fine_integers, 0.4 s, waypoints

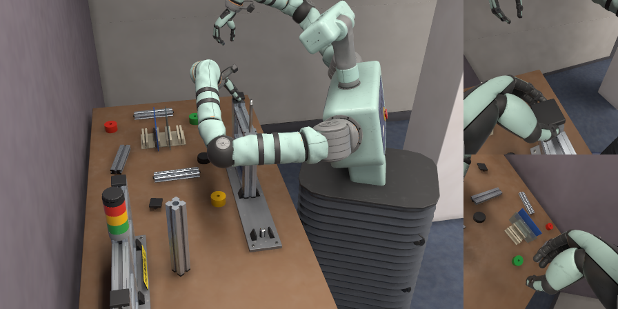R 545 -256 374, -17 -15 -97, 86 46 -22, 22, tips 10 22 104, 18 57 105, 3 56 105. L 449 -28 280, -59 -21 -78, -44 89 9, 33, tips 13 -15 104, 18 -62 105, 4 -59 105. Base. Camera 75 1480 1142, 21 -79 -58, -97 -25 0
54521,-25645,37385,-15576,-26292,3333,2189,978,2206,10441,1778,5672,10497,334,5639,10507,44904,-2799,28041,5961,-23929,884,3290,1269,-1527,10435,1833,-6232,10531,355,-5921,10476,0,0,0

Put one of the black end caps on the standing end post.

54540,-25638,37383,-15573,-26288,3348,2151,972,2194,10442,1782,5685,10499,352,5646,10561,44882,-2738,27348,5976,-23920,847,1784,1496,-3070,10134,1739,-5169,10315,360,-5532,10409,8,-3,1
